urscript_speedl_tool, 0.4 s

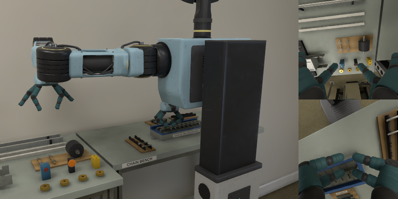R 93 413 1269, 0 100 1, -99 0 -16, 14, tips 19 -15 109, 19 15 109, -19 15 109, -19 -15 109. L -384 262 1068, 0 100 0, 90 0 43, 112, tips 19 92 115, 19 -92 115, -19 -32 131, -19 31 132. Base. Camera 483, 0 22 98, 100 -1 0

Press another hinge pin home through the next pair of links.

speedl(in_tool([0.046, 0.085, -0.009, 0.02, -0.02, 0.67]), a=5) # right
rq_move(223) # right
set_thumb([0.000, 0.000, 0.000]) # right
set_index([0.000, 0.000, 0.000]) # right
set_middle([0.000, 0.000, 0.000]) # right
set_ring([0.000, 0.000, 0.000]) # right
speedl(in_tool([0.000, 0.000, 0.000, 0.00, 0.00, 0.00]), a=5) # left
rq_move(0) # left
set_thumb([0.000, 0.000, 0.000]) # left
set_index([0.000, 0.000, 0.000]) # left
set_middle([0.000, 0.000, 0.000]) # left
set_ring([0.000, 0.000, 0.000]) # left
set_base([0.000, 0.000, 0.000])
